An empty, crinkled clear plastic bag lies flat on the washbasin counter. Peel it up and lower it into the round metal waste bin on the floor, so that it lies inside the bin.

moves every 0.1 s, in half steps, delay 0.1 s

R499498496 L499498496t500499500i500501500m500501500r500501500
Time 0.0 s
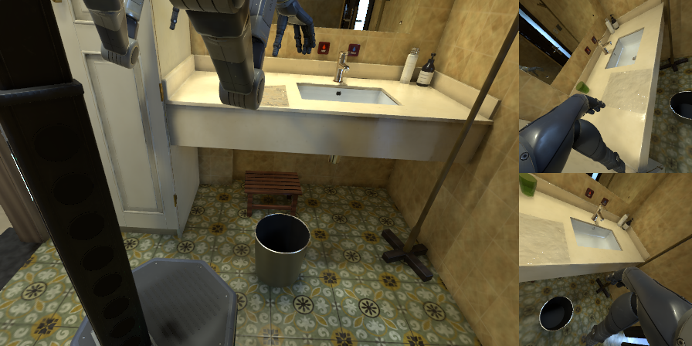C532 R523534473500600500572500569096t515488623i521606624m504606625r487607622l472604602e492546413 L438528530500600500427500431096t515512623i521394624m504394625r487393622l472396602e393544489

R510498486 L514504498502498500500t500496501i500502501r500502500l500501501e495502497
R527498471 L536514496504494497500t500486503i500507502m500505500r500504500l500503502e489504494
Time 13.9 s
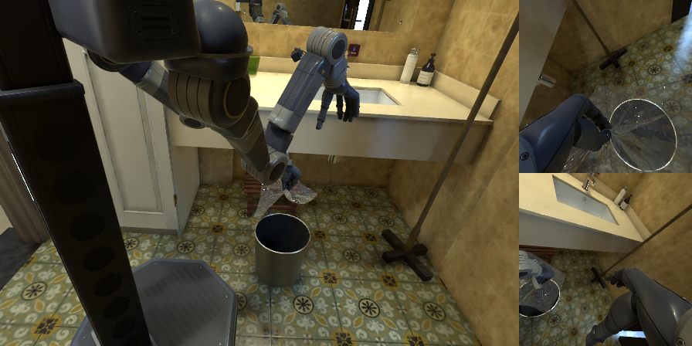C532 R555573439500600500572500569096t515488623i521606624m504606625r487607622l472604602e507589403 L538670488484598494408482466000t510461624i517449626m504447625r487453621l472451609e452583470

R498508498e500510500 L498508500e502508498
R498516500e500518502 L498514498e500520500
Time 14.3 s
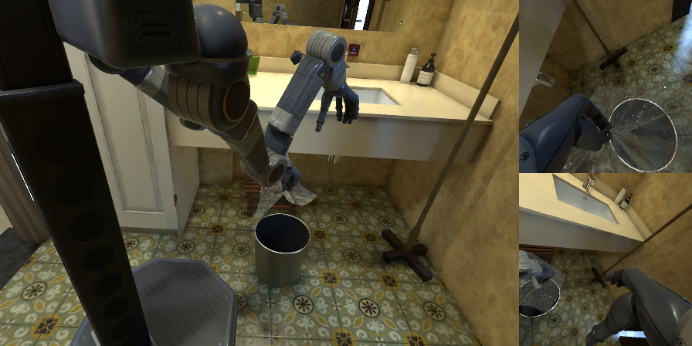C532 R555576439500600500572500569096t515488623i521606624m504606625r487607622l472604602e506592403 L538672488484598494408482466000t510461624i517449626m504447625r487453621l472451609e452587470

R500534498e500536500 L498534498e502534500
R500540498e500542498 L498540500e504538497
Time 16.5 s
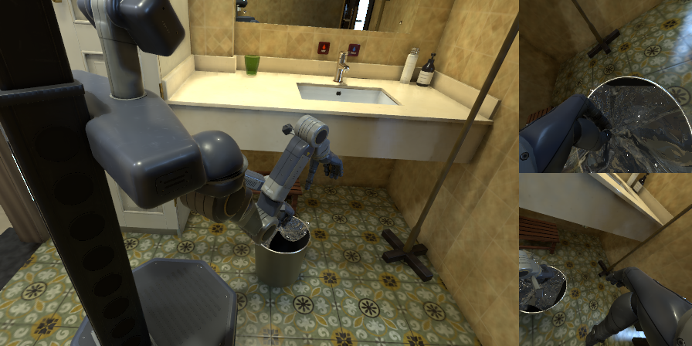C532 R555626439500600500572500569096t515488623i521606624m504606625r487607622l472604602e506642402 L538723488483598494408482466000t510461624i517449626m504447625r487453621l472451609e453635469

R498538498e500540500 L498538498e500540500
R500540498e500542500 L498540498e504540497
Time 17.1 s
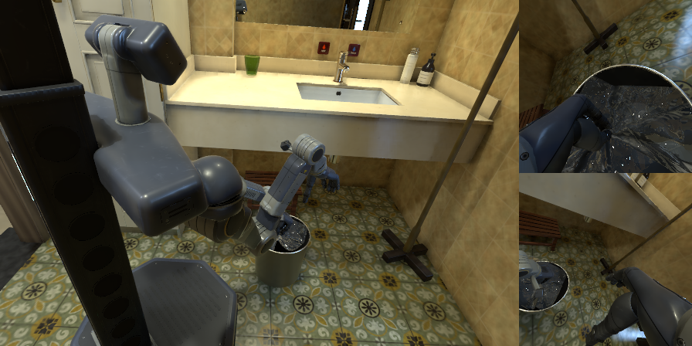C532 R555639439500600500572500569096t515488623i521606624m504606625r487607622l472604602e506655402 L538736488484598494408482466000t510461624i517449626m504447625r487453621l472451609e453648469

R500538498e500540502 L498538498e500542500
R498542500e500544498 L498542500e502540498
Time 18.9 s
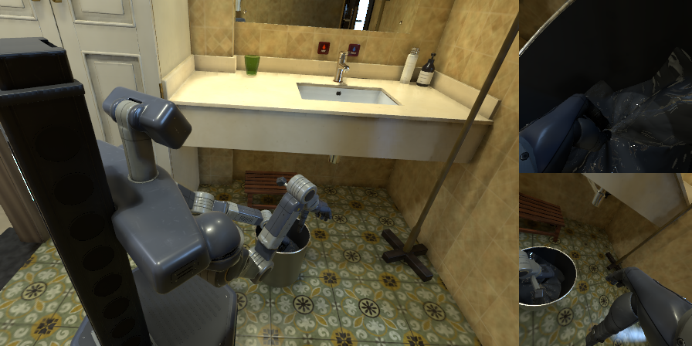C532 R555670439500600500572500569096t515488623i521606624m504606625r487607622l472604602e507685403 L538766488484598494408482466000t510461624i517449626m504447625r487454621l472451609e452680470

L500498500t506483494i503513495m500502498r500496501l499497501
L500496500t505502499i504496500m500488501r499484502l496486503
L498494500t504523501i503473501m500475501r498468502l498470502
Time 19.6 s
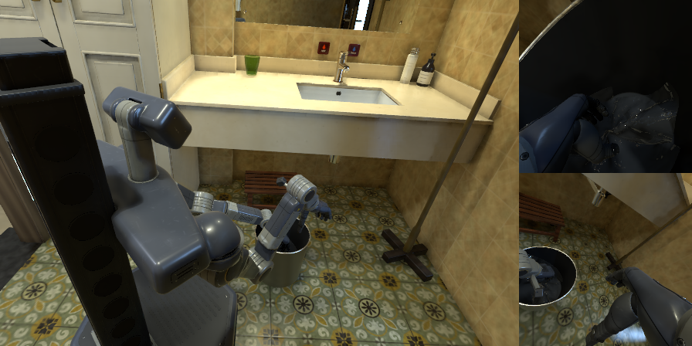C532 R555670439500600500572500569096t515488623i521606624m504606625r487607622l472604602e506686403 L538765488484598494408482466060t515491624i521416626m504417625r487418622l471415610e451680471

L498474500t500501500
L498456498
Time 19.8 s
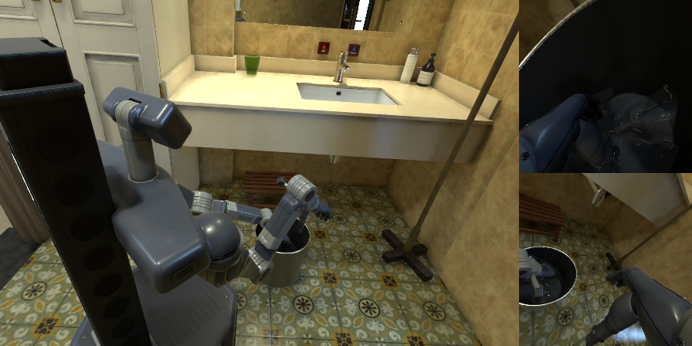C532 R555670439500600500572500569096t515488623i521606624m504606625r487607622l472604602e506686403 L538762488484598494408483466063t515493624i521415625m504415625r488415621l473413609e449681472

L497440496l500499500
L497422496t500499500
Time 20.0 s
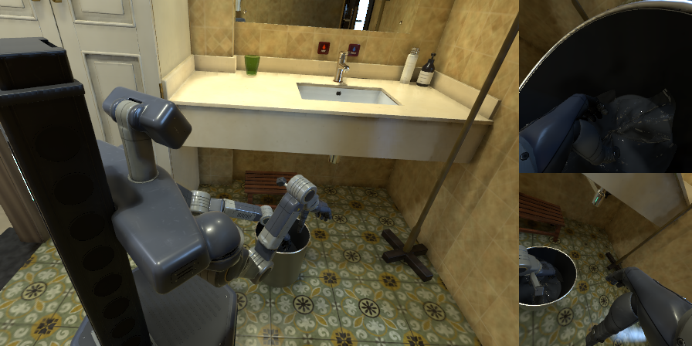C532 R555670439500600500572500569096t515488623i521606624m504606625r487607622l472604602e506686403 L538758488484598494408483466063t515493624i521415625m504414625r488414621l473412609e448681473

L498406498
L496400503e487486531
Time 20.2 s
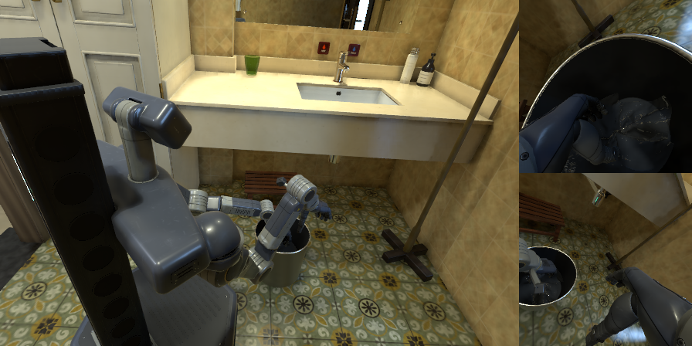C532 R555670439500600500572500569096t515488623i521606624m504606625r487607622l472604602e506686403 L538749488484599494408483465063t515492624i521415625m504414625r488414621l473412609e445682476

L497398505t500502500i500498500m500498500r500498500l500498500
L499398504
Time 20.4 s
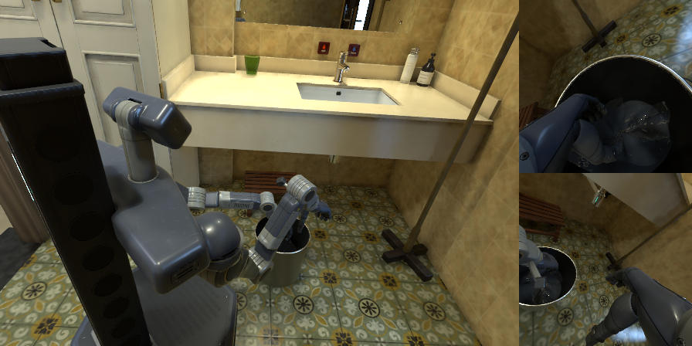C532 R555670439500600500572500569096t515488623i521606624m504606625r487607622l472604602e507686403 L537735488484599494408483465063t515492624i521414625m504414625r488414621l473411609e443680480

L503398504t500504500i500496500m500496500r500496500l500497499
L504398501t500508500i500492500m500492500r500492500l499494498
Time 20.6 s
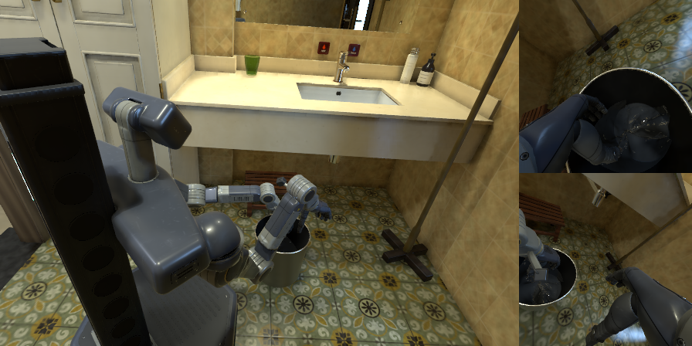C532 R555670439500600500572500569096t515488623i521606624m504606625r487607622l472604602e507686403 L537724489484599494408483465067t515494624i521412625m504412625r488412621l473411609e443677482

L502398500t500504500i500497500m500497500r500497500l499496499
L500396498t500510500i500491500m500491500r500491500l499492497e518460523
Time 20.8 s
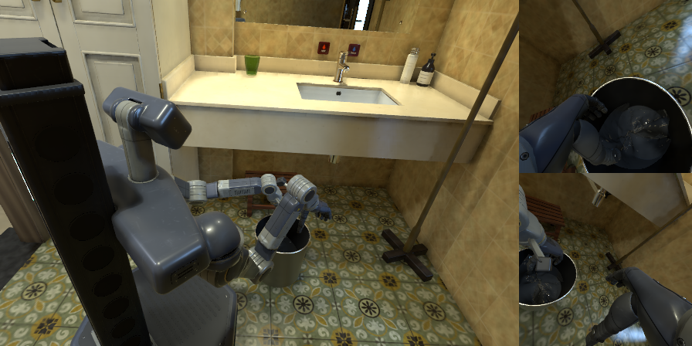C532 R555670439500600500572500569096t515488623i521606624m504606625r487607622l472604602e507686403 L538713489484599494408483466076t515499624i521407625m504407625r488407621l472406608e445674484

L497400496t500504500i500496500m500496500r500496500l500496498e518456523
L500420498t500511499i500491500m500489500r500489500l500491496
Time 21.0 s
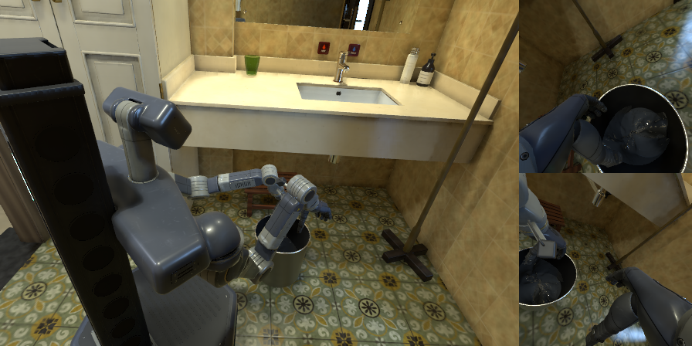C532 R555670439500600500572500569096t515488623i521606624m504606625r487607622l472604602e507686403 L538702488484599494408483465086t515504624i521403626m504403625r488403621l472403606e447669487

L502444498t500509498i500493499m500490500r500493500l500493496
L502472498i500493499r500493500
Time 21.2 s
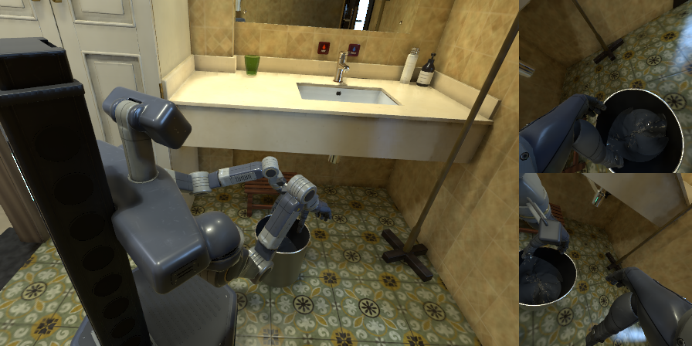C532 R555670439500600500572500569096t515488623i521606624m504606625r487607622l472604602e506686403 L538696488484598494408483466096t515509624i521397625m504397625r488397622l472398603e448666488

L500490500r500496500
hold
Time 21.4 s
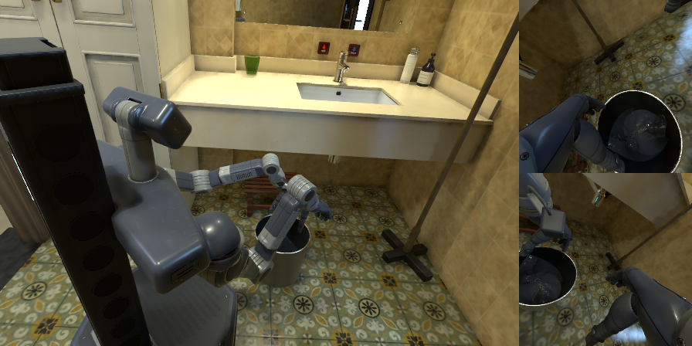C532 R555670439500600500572500569096t515488623i521606624m504606625r487607622l472604602e506686403 L538695488484598494408482466096t515512623i521396625m504394625r488394622l472396602e449666488

hold
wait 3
L500502500
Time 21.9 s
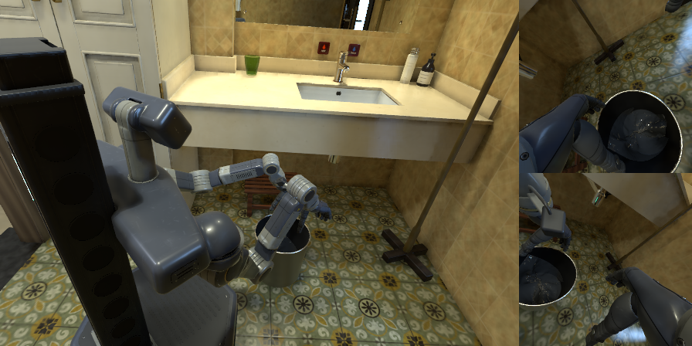C532 R555670439500600500572500569096t515488623i521606624m504606625r487607622l472604602e506686403 L538695488484598494408482466096t515512623i521394624m504394625r488393622l472396602e449666488

hold
hold
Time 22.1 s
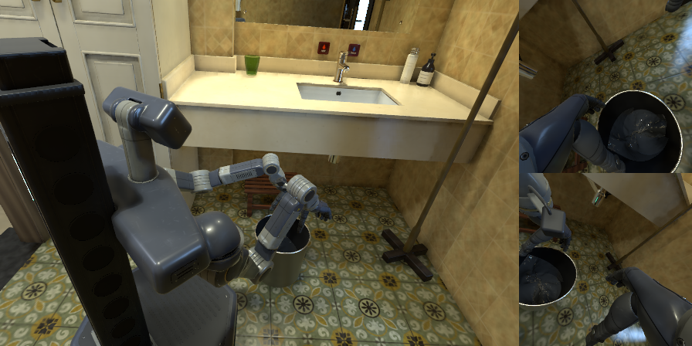C532 R555670439500600500572500569096t515488623i521606624m504606625r487607622l472604602e506686403 L538695489484598494408482466096t515512623i521394624m504394625r488393622l472396602e449666488

hold
hold
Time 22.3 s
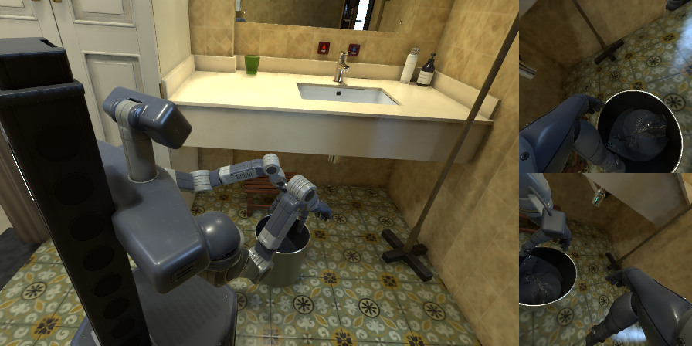C532 R555670439500600500572500569096t515488623i521606624m504606625r487607622l472604602e506686403 L538695488484598494408482466096t515513623i521394624m504394625r488393622l472396602e449666488

hold
hold
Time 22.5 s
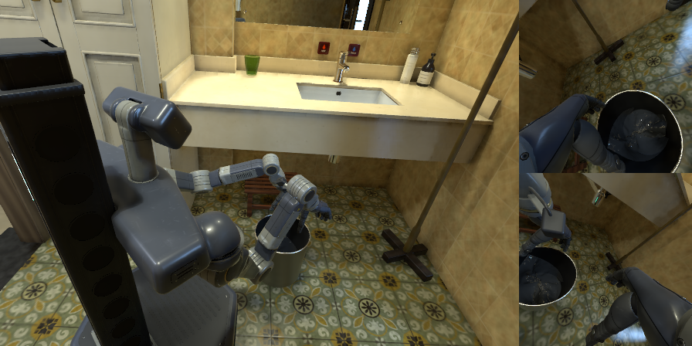C532 R555670439500600500572500569096t515488623i521606624m504606625r487607622l472604602e506686403 L538695488484598494408482466096t515513623i521394624m504394625r488393622l472396602e449666488

hold
hold
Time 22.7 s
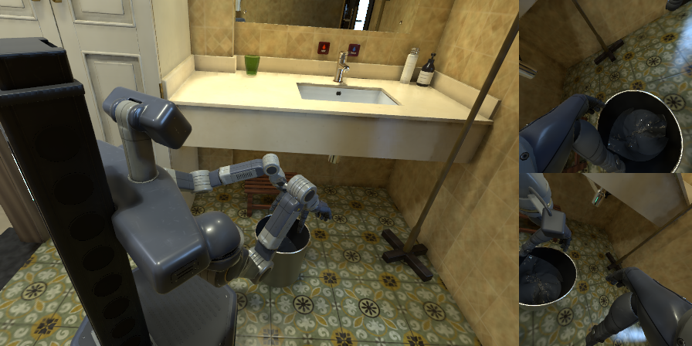C532 R555670439500600500572500569096t515488623i521606624m504606625r487607622l472604602e506686403 L538695488484598494408482466096t515513623i521394624m504394625r488393622l472396602e449666488

hold
hold
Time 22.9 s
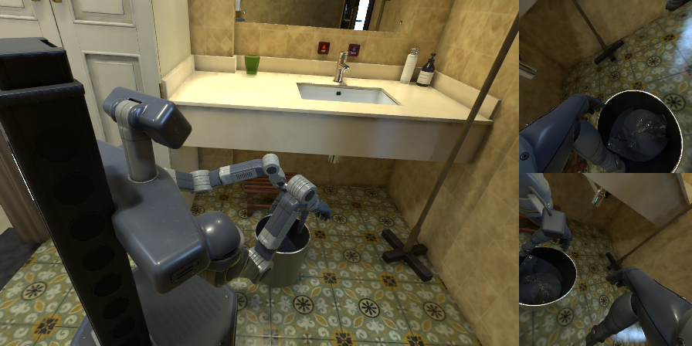C532 R555670439500600500572500569096t515488623i521606624m504606625r487607622l472604602e506686403 L538695488484598494408482466096t515513623i521394624m504394625r488393622l472396602e449666488

done
